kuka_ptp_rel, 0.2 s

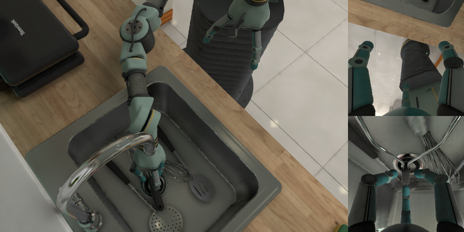R joints 79 25 -77 43 -123 73 90, 760 -260 50, 43 13 -89, 1 99 15, 42, tips 0 -29 146, 25 14 146, -25 14 146. L joints 125 0 -90 71 -101 125 -61, 448 -64 372, 0 0 -100, 0 -100 0, 142, tips 0 82 147, 71 -41 147, -71 -41 147. Torso joints 250. Camera 979 -235 974, -44 3 -90, -8 99 7

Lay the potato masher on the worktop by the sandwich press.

R: PTP_REL {A1 -0.58, A2 -3.18, A3 0.89, A4 -6.94, A5 1.43, A6 -1.81, A7 -3.71}
R: GRIP(42.2)
